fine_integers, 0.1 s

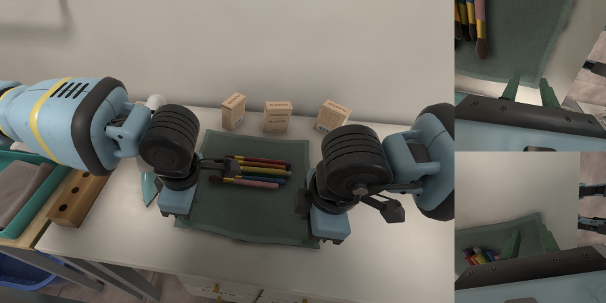R 398 -119 855, 0 0 -100, -100 0 0, 40. L 400 120 857, 0 0 -100, -100 0 0, 40. Base. Head 9 49. Camera 201 12 1279, 65 10 -75, 15 -99 0
39772,-11899,85482,22181,-22214,27,4019,40009,11997,85720,22202,-22209,-37,4015,0,0,0,1515,8486

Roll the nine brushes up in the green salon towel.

39793,-11911,84517,22210,-22212,27,4019,40036,12009,84675,22205,-22206,-24,4015,-1,10,-2,1545,8487
